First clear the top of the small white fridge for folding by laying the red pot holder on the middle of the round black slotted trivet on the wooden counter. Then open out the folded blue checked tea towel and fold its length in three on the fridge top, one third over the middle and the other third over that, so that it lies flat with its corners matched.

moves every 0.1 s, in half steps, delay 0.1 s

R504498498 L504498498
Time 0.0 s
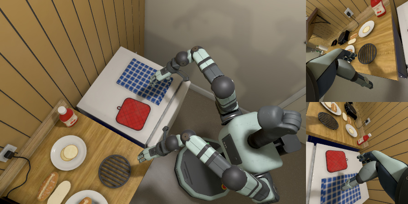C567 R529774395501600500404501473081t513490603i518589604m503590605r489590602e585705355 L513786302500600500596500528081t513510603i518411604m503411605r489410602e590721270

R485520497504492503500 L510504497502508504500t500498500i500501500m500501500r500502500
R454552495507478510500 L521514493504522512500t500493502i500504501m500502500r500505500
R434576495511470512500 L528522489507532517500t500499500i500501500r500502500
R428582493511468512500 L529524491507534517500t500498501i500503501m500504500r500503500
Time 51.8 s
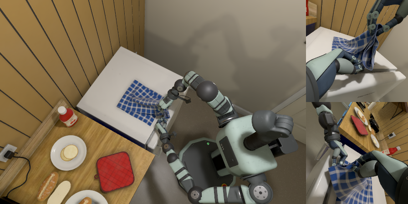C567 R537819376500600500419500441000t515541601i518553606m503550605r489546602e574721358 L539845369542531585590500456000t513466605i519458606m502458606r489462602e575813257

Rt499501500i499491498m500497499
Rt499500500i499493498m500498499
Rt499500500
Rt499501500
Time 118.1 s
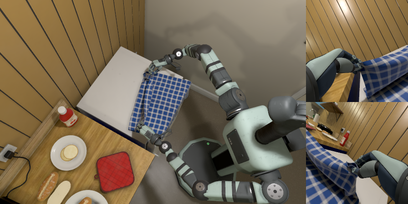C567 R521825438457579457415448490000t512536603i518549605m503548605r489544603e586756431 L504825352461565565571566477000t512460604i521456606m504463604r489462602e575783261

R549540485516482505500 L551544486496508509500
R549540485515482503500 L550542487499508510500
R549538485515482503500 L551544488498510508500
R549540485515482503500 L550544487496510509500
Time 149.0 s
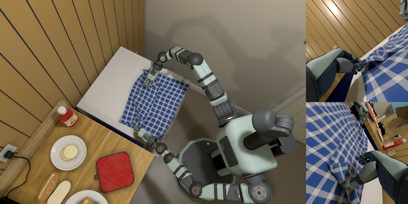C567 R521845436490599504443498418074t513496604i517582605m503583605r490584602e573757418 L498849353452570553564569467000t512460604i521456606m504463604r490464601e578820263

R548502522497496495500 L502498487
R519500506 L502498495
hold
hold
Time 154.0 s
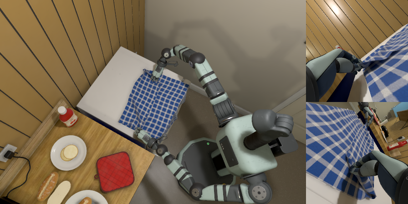C567 R530850443494600501448497414000t513533606i518541605m503542606r490541603e579767426 L498849351451569553564570468000t512460604i521456606m504463604r490464601e578821261

R515470510t501516494i499493497m500495497
R515470510t502524491i498488495m501491496
R514474508t503525491i498487494m501490496
R509482504
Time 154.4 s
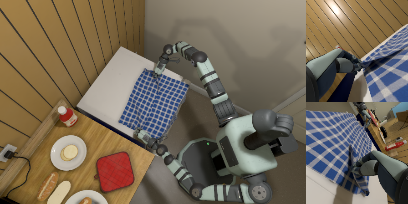C567 R532844446494600500448497414000t512537605i518540605m503543607r490538603e581765426 L498849351451569553564570468000t512460604i521456606m504463604r490464601e578821261

hold
hold
hold
hold
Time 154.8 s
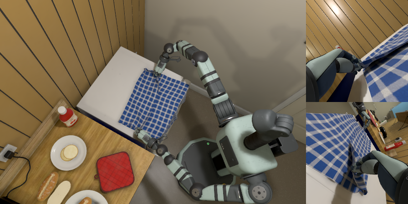C567 R532843446494600500448497414000t510539605i517540605m501542607r490538603e582764426 L498849351451569553564570468000t512460604i521456606m504463604r490464601e578821261

hold
R505498497
hold
Rt503497500i500502500m502502499r500504500
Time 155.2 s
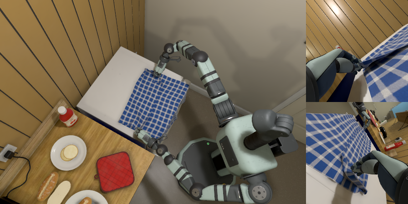C567 R533843446494600500448497414000t510540604i517540605m502540606r490538603e582764426 L498849351451569553564570468000t512460604i521456606m504463604r490464601e578821261

hold
hold
Rt502503499i500496499m501499499
Ri500496499
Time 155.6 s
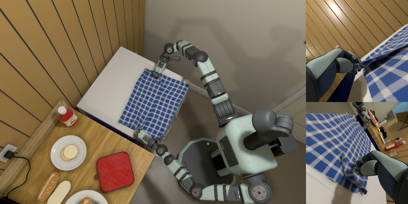C567 R533843446494600500448497414000t511537604i517543605m504542606r490542602e582764426 L498849351451569553564570468000t512460604i521456606m504463604r490464601e578821261

hold
Rt501501499i500498499m500499499
hold
Rm499499499
Rt501503498i500497499
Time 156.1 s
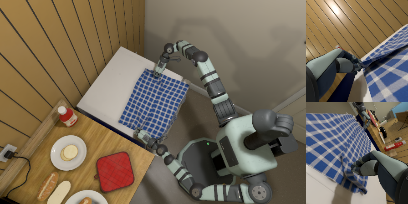C567 R533843446494600500448497414000t512537604i518543606m504542606r490542603e582764426 L498849351451569553564570468000t512460604i521456606m504463604r490464601e578821261

hold
Rt501503499
R502498499500506500500i500498499
R501498497501518497500t501498500i500501500m500502500r500503500
R498496496501528497500t500495500i500503500m500503500r500504500
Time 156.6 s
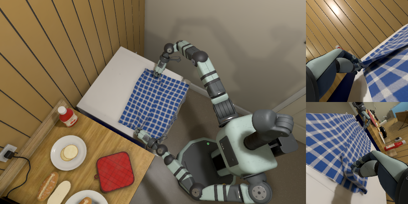C567 R533843446494600500447497415000t511537603i519543605m503542605r490542603e582764426 L498849351451569553564570468000t512460604i521456606m504463604r490464601e578821261

R498496496500534496500t500490500i500508500m500508500r500507500
R499496498500534496500t500495501i500504500m501503500r500503500
R500498500500534496500t501494501i499506500m501505500r500505500
R499498498501534497500
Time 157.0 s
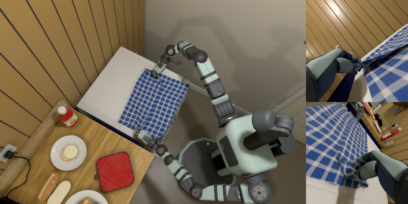C567 R532843446498600502429500430005t511530604i519548605m503548605r490548602e579757423 L498849351451569553564570468000t512460604i521456606m504463604r490464601e578821261

R499496498501534497500t501494500i499506500m500506500r500507500
R499496498500534496500t500498500i500502500m500503500r500503500
R498496496498534496500t500496500i500504500m500505500r500505500
R499498498498534496500t500498500i500502500m500502500r500502500
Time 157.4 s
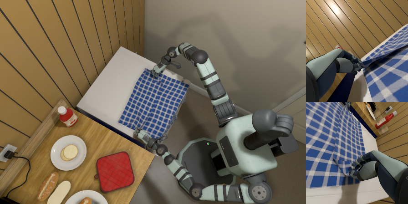C567 R531843446501600502414502450014t512526604i518553605m503552605r490553602e578751419 L498849351451569553564570468000t512460604i521456606m504463604r490464601e578821261

R499498498500534496500t500495500i500505500m500505500r500505500
R499498498500532496500t500498500i500502500m500502500r500502500
R497496499500532496500t500495500i500504500m500505500r500505500
R497496499500534496500t501498500i500502500m500502500r500502500
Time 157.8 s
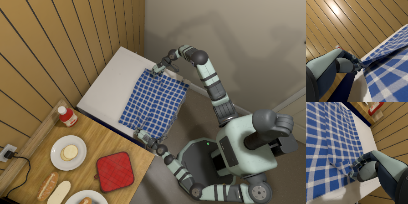C567 R531843446505600500404505473021t512522604i518556605m503556605r490557602e576747415 L498849351451569553564570468000t512460604i521456606m504463604r490464601e578821261

R499496498500534496500t501495500i500505500m500505500r500505500
R499498498500534496500t500498500i500502500m500502500r500501500
R499498498501534497500t500495500i500504500m500505500r500504500
R499498498501534497500t500498500i500502500m500502500r500502500
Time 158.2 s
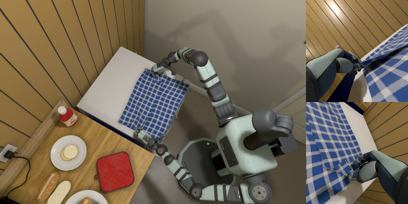C567 R530842446508600499400508498029t513519604i518560605m503560605r490561603e574743410 L498849351451569553564570468000t512460604i521456606m504463604r490464601e578821261

R499496498500534496500t500495500i500505500m500505500r500505500
R497496499500532496500t500498500i500502500m500502500r500502500
R497500499500532496500t500495500i500504500m500505500r500504500
R499506498500528496500t500498500i500501500m500501500r500502500
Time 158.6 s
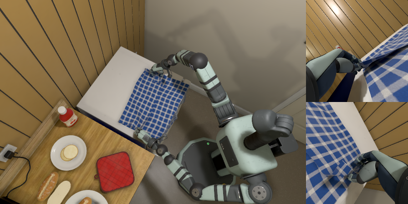C567 R529842446510599496403511523037t513515604i518564605m503564605r490565603e572740406 L498849351451569553564570468000t512460604i521456606m504463604r490464601e578821261

R501510497501516497500t500495500i500505500m500504500r500505500
R502514499t500498500i500502500m500501500r500502500
R503518501t500495500i500505500m500505500r500504500
R503520501t500498500i500501500m500501500r500501500
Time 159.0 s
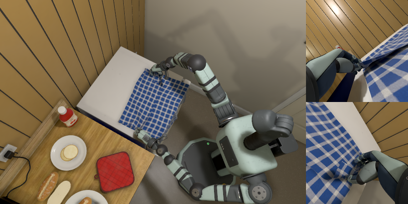C567 R528845446512599495408513536044t512511604i518568605m503568605r490568603e570740404 L498849351451569553564570468000t512460604i521456606m504463604r490464601e578821261

R504520498t500495500i500504500m500505500r500504500
R506516499499500503500t500493500i500506500m500507500r500507500
R511510503502500508500t500490500i500510500m500510500r500510500
R517506507504500512500t500489500i500511500m500511500r500511500
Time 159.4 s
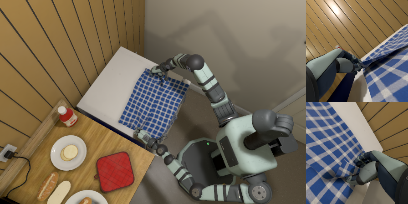C567 R529849447511599495407512536053t512507604i518572605m503572605r490572603e569743406 L498849351451569553564570468000t512460604i521456606m504463604r490464601e578821261

R521504509507500512500
R521504509505500513500
R518504508504500512500
R517504507505500509500t500501500i499499500r500499499
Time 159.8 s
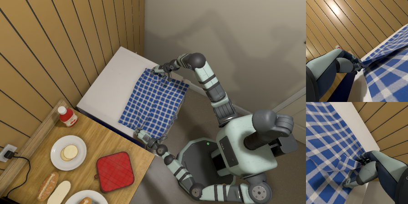C567 R532851449503600498407503536074t512496604i518583605m503583605r490583603e572744410 L498849351451569553564570468000t512460604i521456606m504463604r490464601e578821261

R513500502504500507500t501506501i499497500m500498500r500495499
Rt500501500i500499500m500499500r500501500
R505498497t500504500i500497500m500496500r500499500
R507498496t500504500i500496500m500495500r500496500
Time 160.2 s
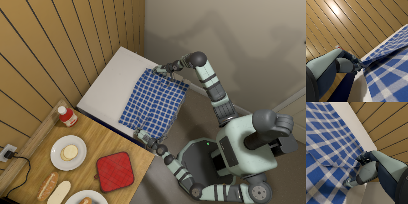C567 R534851450498600501407497536070t513499605i517580605m503582605r490580602e574745411 L498849351451569553564570468000t512460604i521456606m504463604r490464601e578821261

Rr500495500
R505498497t500504500i500496500m500495500r500495500
R505498497t500504500i500496500m500495500r500495500
R505498497t500504500i500496500m500495500r500495500
